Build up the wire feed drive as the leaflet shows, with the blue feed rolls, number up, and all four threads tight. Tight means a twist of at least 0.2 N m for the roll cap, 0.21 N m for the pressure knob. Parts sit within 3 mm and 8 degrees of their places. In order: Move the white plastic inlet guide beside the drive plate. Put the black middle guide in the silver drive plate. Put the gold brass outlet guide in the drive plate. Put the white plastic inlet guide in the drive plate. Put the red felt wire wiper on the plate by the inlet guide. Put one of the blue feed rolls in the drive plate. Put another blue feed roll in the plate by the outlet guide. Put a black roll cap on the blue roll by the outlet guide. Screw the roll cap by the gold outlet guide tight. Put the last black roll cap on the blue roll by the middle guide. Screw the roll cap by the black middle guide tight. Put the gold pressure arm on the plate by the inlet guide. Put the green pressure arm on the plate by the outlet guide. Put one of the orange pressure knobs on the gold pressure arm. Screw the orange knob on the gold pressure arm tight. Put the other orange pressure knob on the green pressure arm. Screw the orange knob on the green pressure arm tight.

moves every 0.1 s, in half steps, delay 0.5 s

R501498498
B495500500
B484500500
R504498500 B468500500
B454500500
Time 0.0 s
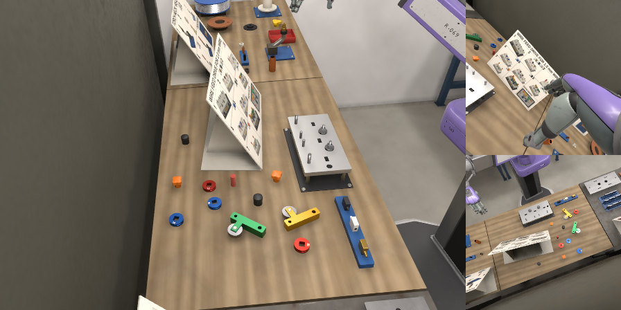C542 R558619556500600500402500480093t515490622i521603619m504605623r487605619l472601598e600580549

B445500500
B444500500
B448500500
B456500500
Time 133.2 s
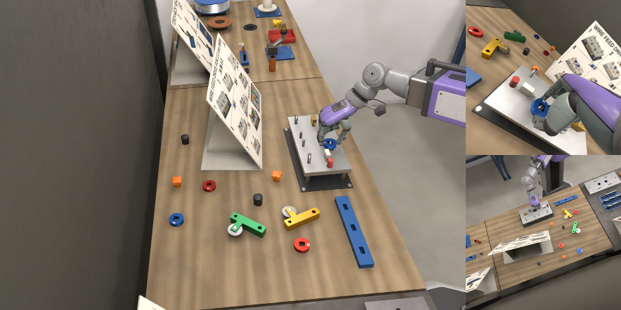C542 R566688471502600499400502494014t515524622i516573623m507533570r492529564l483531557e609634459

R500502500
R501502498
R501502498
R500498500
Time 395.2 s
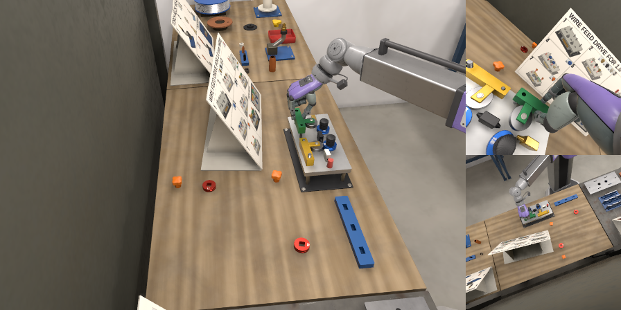C542 R545682496499600499400499493000t516533621i516563622m507533570r492529564l483531557e587630481

hold
R501500498
R501502498
R501502498
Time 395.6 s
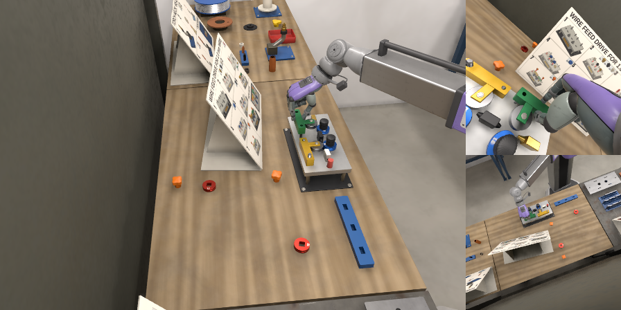C542 R545682496499600499400499493000t515533621i516563622m507533570r492529564l483531557e587631481

R501502498
R501502498
R501504498
R501494498
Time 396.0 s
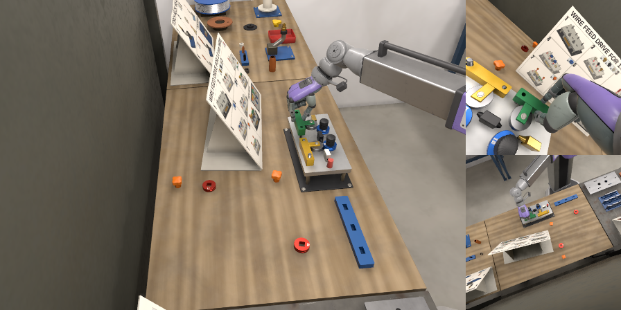C542 R545683496499600499400499493000t515533621i516563622m507533570r492529564l483531557e587631481

R501490498
hold
hold
hold
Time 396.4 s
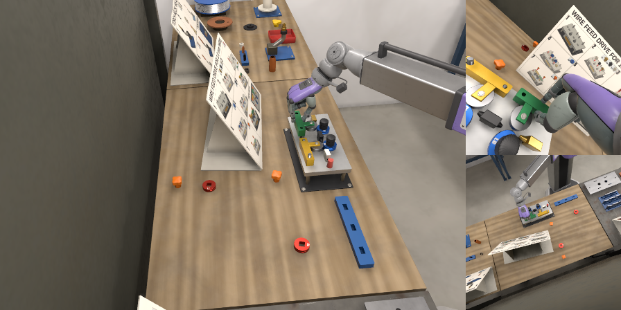C542 R545684496499600499400499493000t515533621i516563622m507533570r492529564l483531557e587632481

hold
hold
R500498500
hold
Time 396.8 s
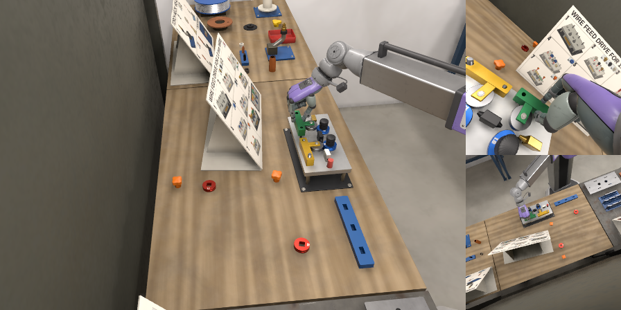C542 R545684496499600499400499493000t515533621i516563622m507533570r492529564l483531557e587632481

R501498498
R501498498
R501500498
R501500498
R502500497
R501500498
R501500498
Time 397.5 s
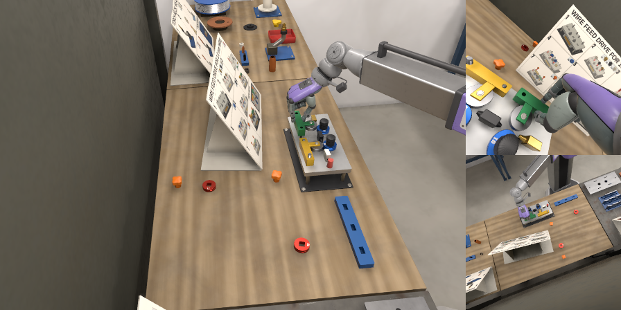C542 R545684496499600499400499493000t515533621i516563622m507533570r492529564l483531557e587632481

R501500498
R501500498
R501502498
R499502497
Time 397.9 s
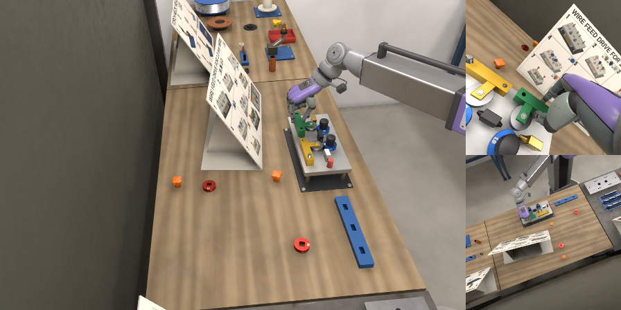C542 R545685496499600499400499493000t515533621i516563622m507533570r492529564l483531557e587633481

hold
R499500497
R501502498
R501502498
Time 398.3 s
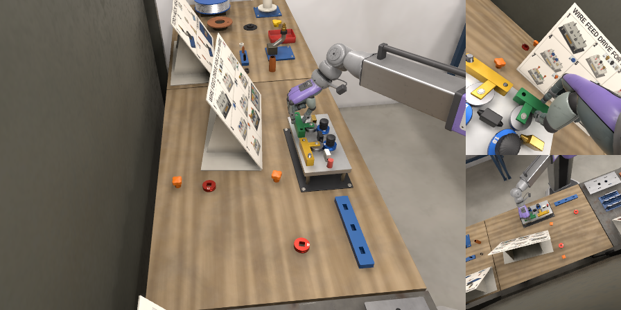C542 R545685496499600499400499493000t515533621i516563622m507533570r492529564l483531557e587633482

R501502498
R501502498
hold
R501500498
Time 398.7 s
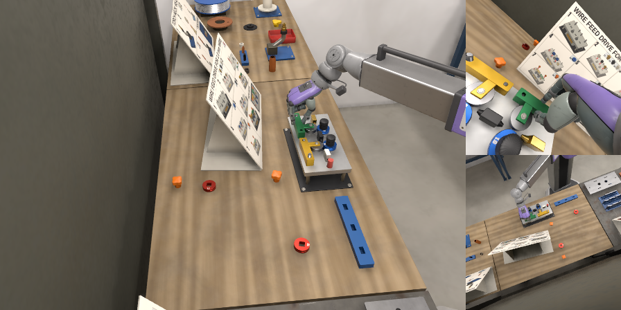C542 R545686496499600499400499493000t515532621i516563622m507533570r492529564l483531557e587634481

R501500498
R501502498
hold
hold
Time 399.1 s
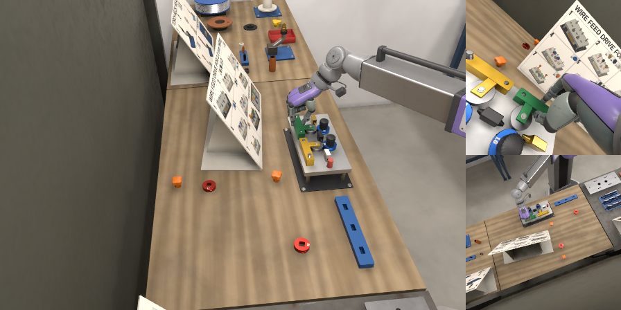C542 R545688496499600499400499493000t515533621i516563622m507533570r492529564l483531557e587635481

R501500498t503525489i505474490
Rt501509497i502491498r500500499l500500501
Rt500499500i500501500r500500501l501500500
Rr499500500l501500500
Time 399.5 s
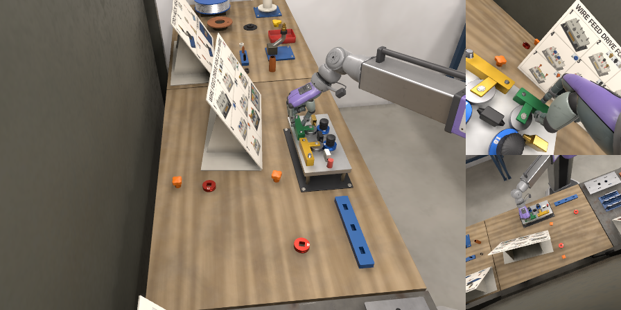C542 R545688496499600499400499493000t515533621i516563622m507533570r492529564l483531557e587636482

Rt500499500r500500499l501500500
Ri500500499r500500499l499500500
Rt500498500i500501500l500500501
Ri500502500l500500501
Rt500501500i500506501m500503516r499503513l500501513
Rt500504499i500501500m500503515r499502512
Rt501509497i501493499m500501507r499501505l500501507
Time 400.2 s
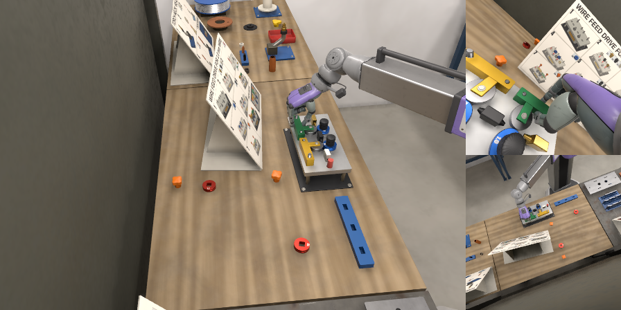C542 R545688496499600499400499493004t515530621i516565622m507533570r492529565l483531556e587636482

Rt500496500i499500500m499502504r500501503l499501505
R499494497t500501500i499503500l500501503
R499488497t500506499i500497500m500500501r500500499l500500501
R501478498t501511497i502490498m500498496r500499496l502499496
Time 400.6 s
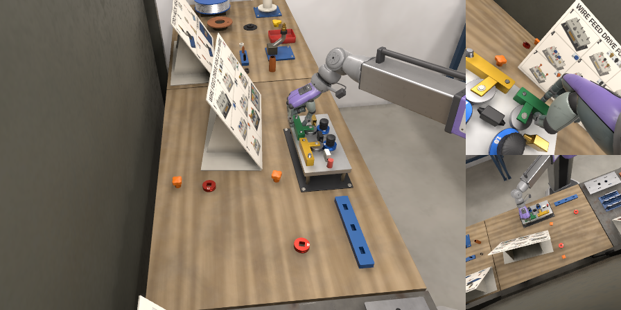C542 R545689496499600499400499493007t515530621i516570623m507534579r492530572l483531564e587636482

R503468499t502515495i502487497
R501458498t500494501i499504500m500501503r500501502l500501502
R499456495500502500500t499487503i498509502m500501503r500501503l500501503
R494464483500504500500t499484503i499512502m500501503
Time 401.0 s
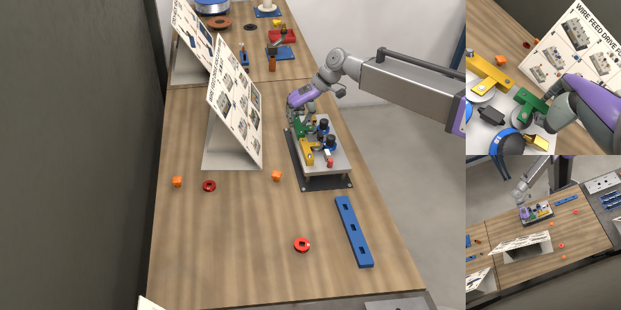C542 R545688496499600499400499493007t515530621i515569623m506536586r491531578l482532570e587635481

R487478467500508500500t500489501i500509501m500501501l500501502
R481490454500512500500t500492500i500507500
R477496449500514500500
R475498448500512500500
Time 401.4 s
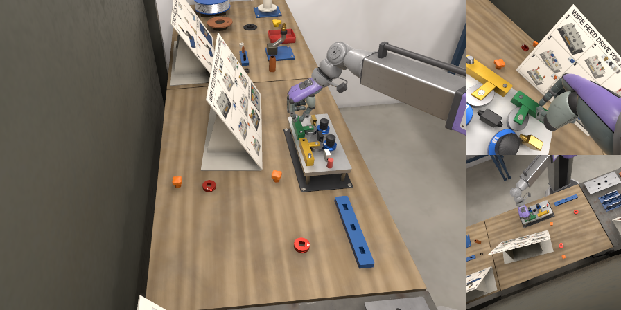C542 R545682496499600499400499493000t516535620i516563622m506535585r492531577l483531568e587629481

R476498451500512500500l500500501
R476496451500512500500
R477496449500514500500
R478496447500514500500
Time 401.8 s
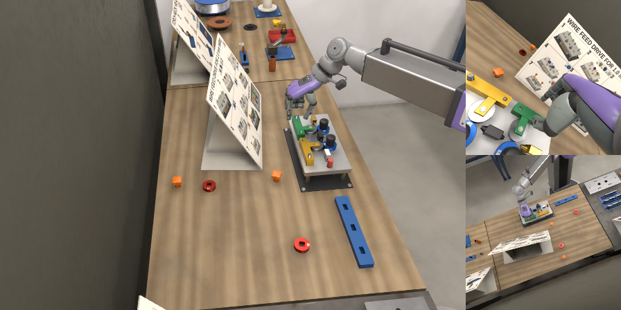C542 R542678489500600499400500500021t515520622i515575623m506536586r492532578l482532570e585627472

R480496448500512500500
R479496450500512500500
R478496452500512500500
R477500453500512500500
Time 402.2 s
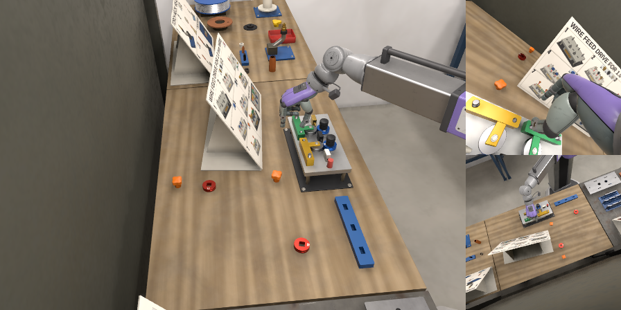C542 R537678479500600499400500508023t515519622i515576623m506536587r492532578l482532570e581626461

R476508455500512500500
R479520457500514500500
R481528461500512500500
R484534465500512500500
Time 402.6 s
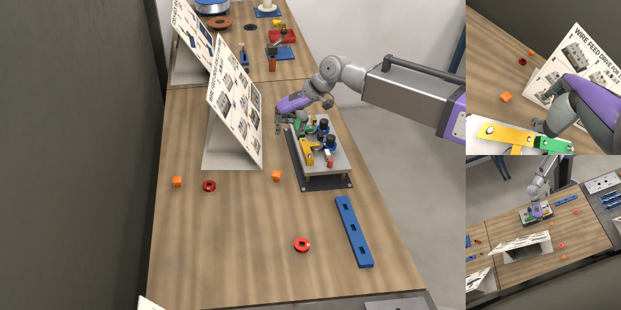C542 R532677469500600499402500517023t515519622i515576623m506536587r492532578l482532570e578626450

R486538468500510500500
R489542475502508501500
R493544484
R499546495500502500500
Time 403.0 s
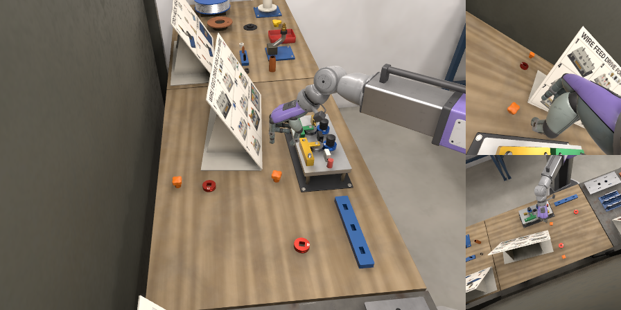C542 R528680461500600499404500526023t515519622i515576623m506536587r492532578l482532570e575629440

R501540498
R503532499
R503522499
R502512501
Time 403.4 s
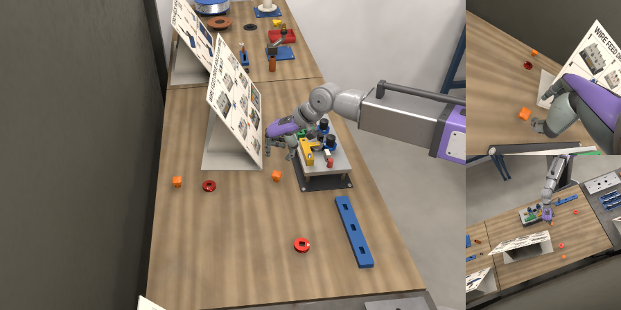C542 R525688455500600500405500532023t515519622i515576623m506536587r492532578l482532570e573636435

hold
R500500500
hold
hold
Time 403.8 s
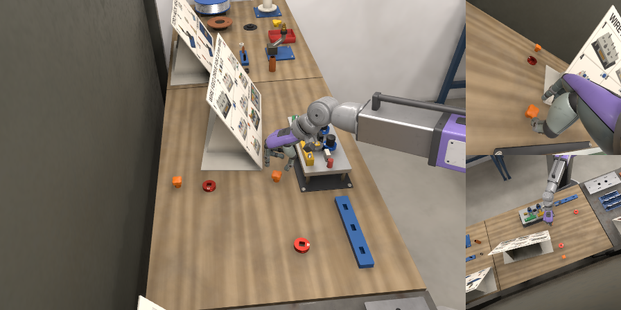C542 R525696455500600499406500533023t515519622i515576623m506536587r492532578l482532570e572642435

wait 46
R501502498
R502504497
R500508496
R499510497
R499510497
R501510498
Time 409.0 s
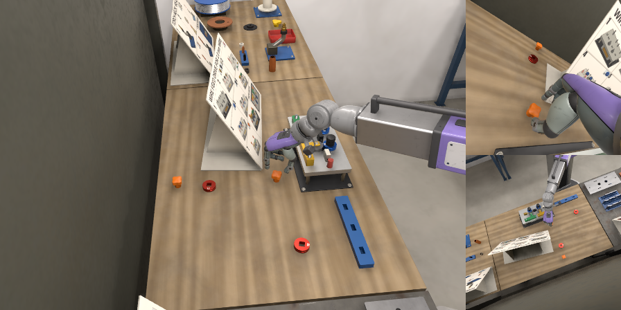C542 R525697455500600499406500533023t515519622i515576623m506536587r492532578l482532570e572643435

R501512498
R500512500
R500510500
R501508498
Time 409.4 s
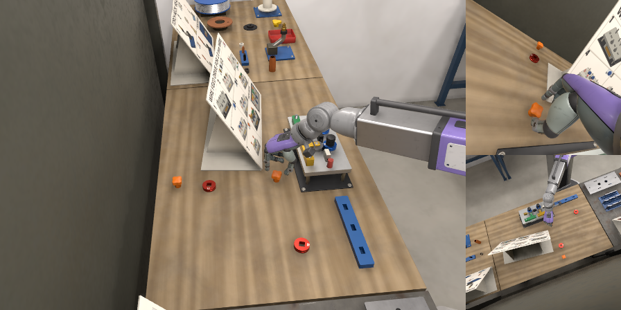C542 R525699454500600499406500533023t515519622i515576623m506536587r492532578l482532570e572645435

R501506498
hold
R500500500
hold
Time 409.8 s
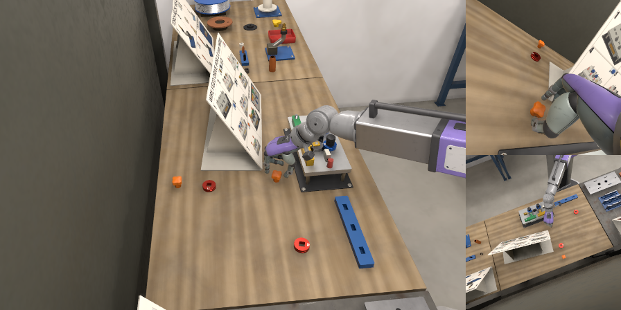C542 R525702454500600499406500533023t515519622i515576623m506536587r492532578l482532570e572647435

hold
hold
hold
hold
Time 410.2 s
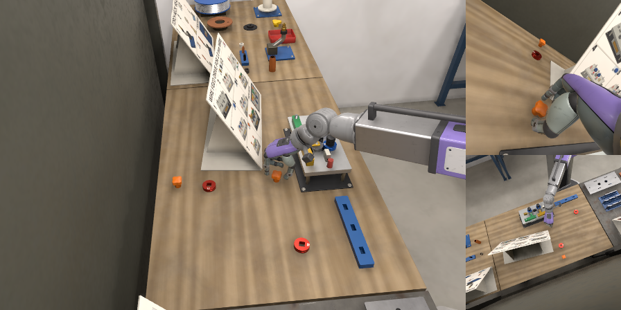C542 R525703454500600499406500533023t515519622i515576623m506536587r492532578l482532570e572648435

Ri500498500
Rt500504500i500490499
Rt500505500i500489499
hold
Rt500504500i500498500
Rt500501500i500502500
Rt500505499i500497500m500499498r500499498l501500499
Rt501509498i502491499m500498496r500499496l501499496
Rm500498496l502499496
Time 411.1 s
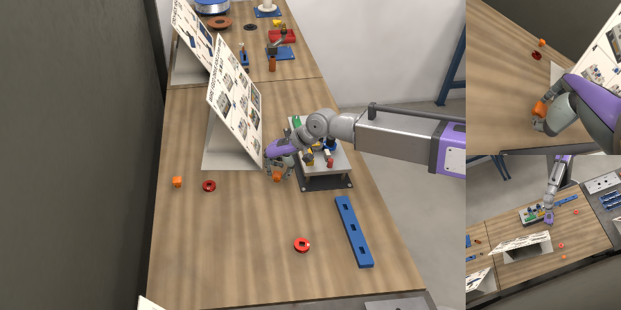C542 R525703454500600499406500533014t515522622i515566622m506536586r492532578l482532570e572648435

Rt501511498i502489498m500498496r500499496l502499496
Rt501512497i501489498m500498496r500499496l501499496
Rm500499496r500499496l501499496
Rm500499496r500499496l501499496
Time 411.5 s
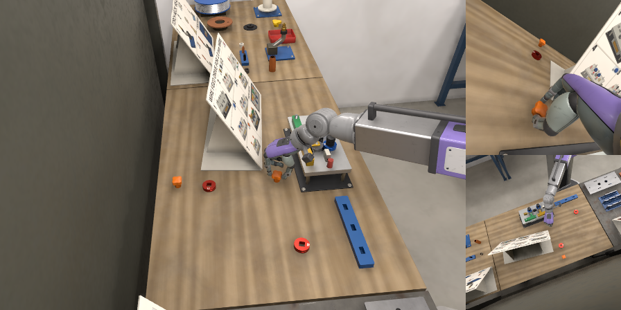C542 R525703454500600499406500533011t515524622i515567623m506535585r492531577l482532569e572648435

Ri501490498m501499496r500499496l501500497
Rm501499496r500499496l500500498
Rm500499496r500499496l500500498
Rm500499496r500499496l500501498
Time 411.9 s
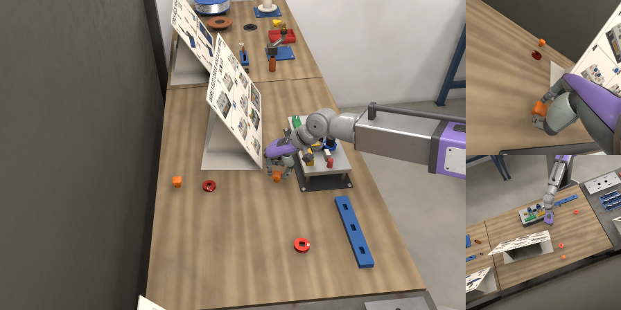C542 R525703454500600499406500533009t515525622i516565623m506533579r492530572l484530563e572648435

R501496498
R501494498m500500497r500500497l500501499
R501492498
R503490499
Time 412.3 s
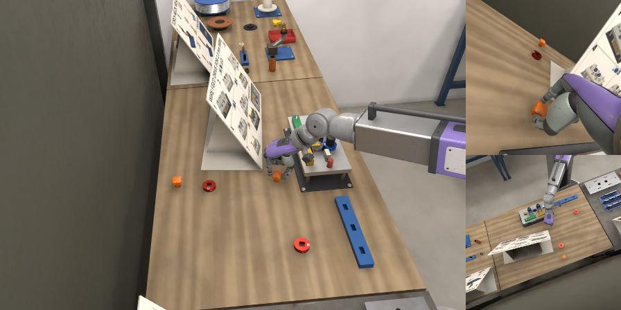C542 R525703454500600499406500533009t515525622i516566623m507532574r492528568l484530559e572648435

R503488499m500501499r500501498
R503490499
R501492498
R501494498
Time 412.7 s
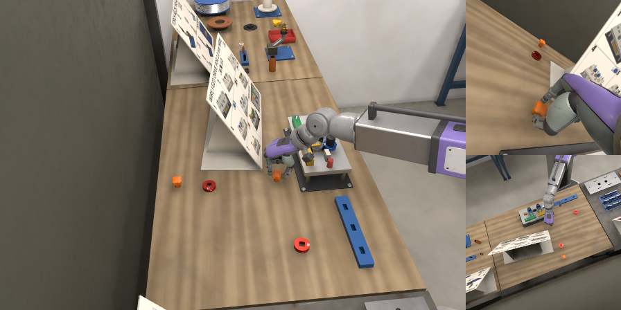C542 R525702454500600499406500533009t515525622i516566623m507532571r492528565l483531557e572647434

hold
R500496500
hold
hold
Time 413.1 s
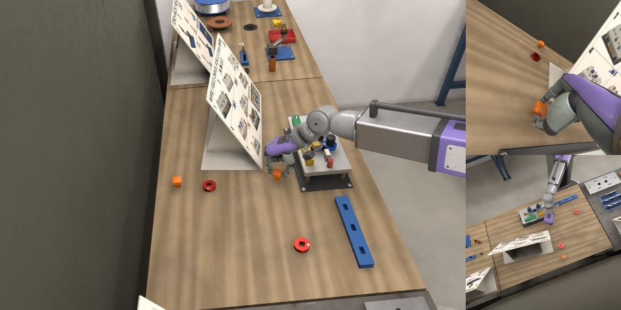C542 R525701454500600499406500533009t515525622i516566623m507533570r492529564l483531557e572646434

hold
R501494498
R503486499
R503474499500498500500
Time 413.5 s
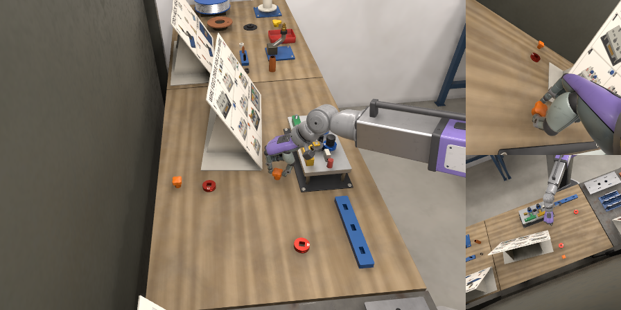C542 R525700454500600499406500533009t515525622i516566623m507533570r492529564l483531557e572645434

R503464499500496500500
R503456499500496500500
R504452500500494500500
R505448503
R505450503500494500500
R509454501500492500500
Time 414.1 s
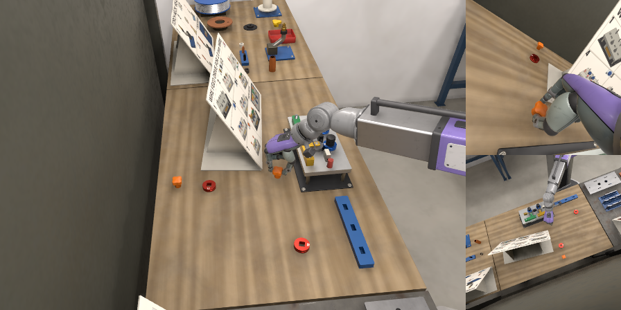C542 R525697454500600499405500532009t515525622i516566623m507533570r492529564l483531557e573642434

R513458498500490500500
R522460499500486500500
R531462500500482500500
R537466501500478500500
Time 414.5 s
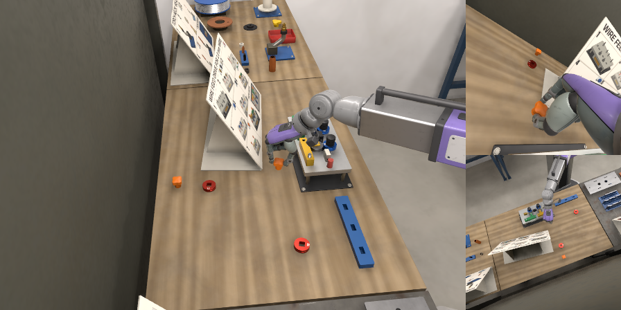C542 R526687454500600500404500529009t515525622i516566623m507533570r492529564l483531557e573633435

R539468500500478500500
R539472500500478500500
R540476498498480499500
R544482501498482499500
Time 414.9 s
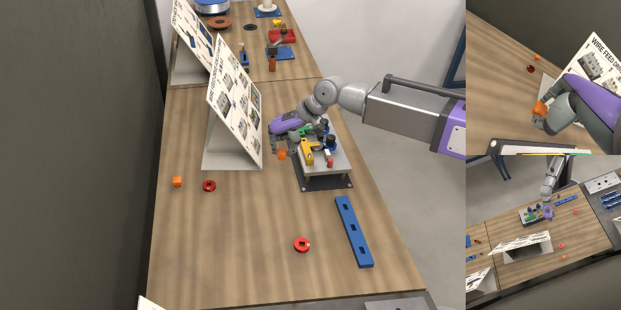C542 R529679454500600500402500521009t515525622i516566623m507533570r492529564l483531557e577627437

R544492501500484500500
R542500504500486500500
R537508504500488500500
R526514504498492499500
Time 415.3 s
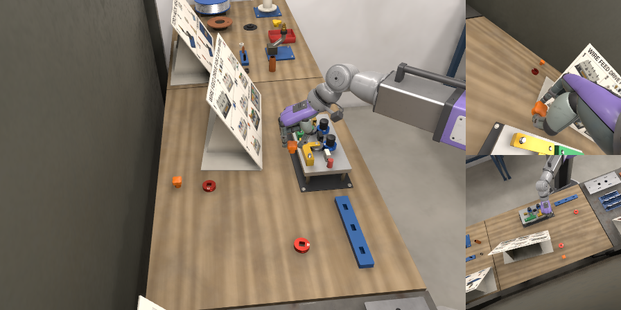C542 R536673455500600500400500506009t515525622i516566623m507533570r492529564l483531557e584622440

R516520500
R505518499
R503512499500498500500
R501506498
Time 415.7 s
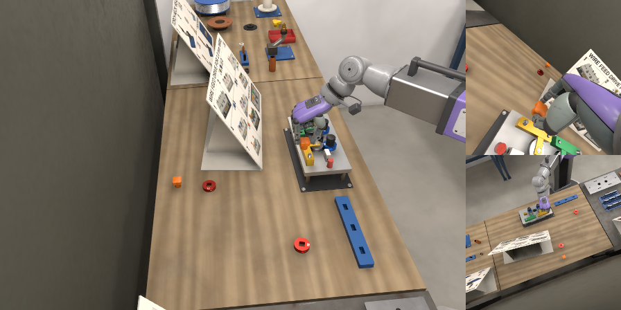C542 R545672455500600500400500495009t515525622i516566623m507533570r492529564l483531557e591622443

hold
hold
hold
hold
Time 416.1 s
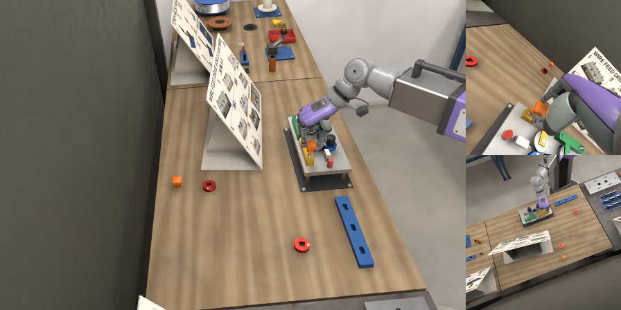C542 R548676455500600499400500492009t515525622i516566623m507533570r492529564l483531557e593625444

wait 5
R500500500
hold
R500502500
R500504500
R500504500
R499504497
hold
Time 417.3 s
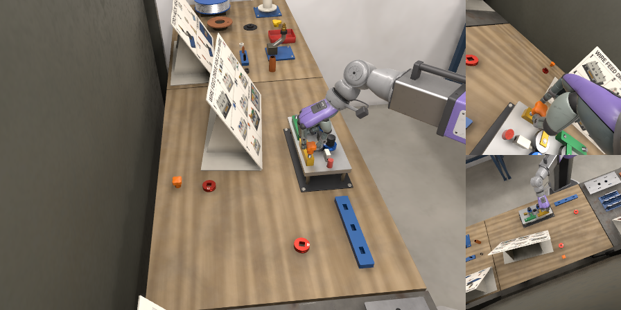C542 R548677455500600499400500492009t515525622i516566623m507533570r492529564l483531557e592625444

R501502498
hold
R500500500t502512498r499500498
R500500500
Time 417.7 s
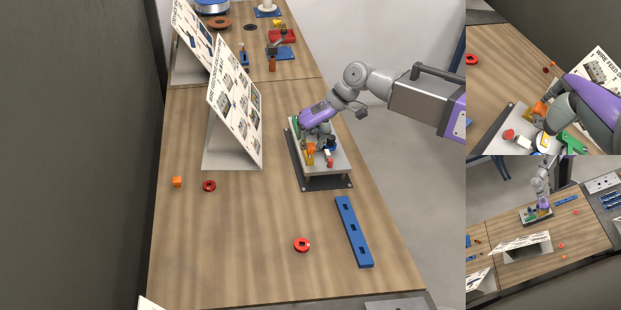C542 R548678455500600499400500492009t515525622i516566623m507533570r492529564l483531557e592626444

R500502500
R501502498
R501502498
R501502498
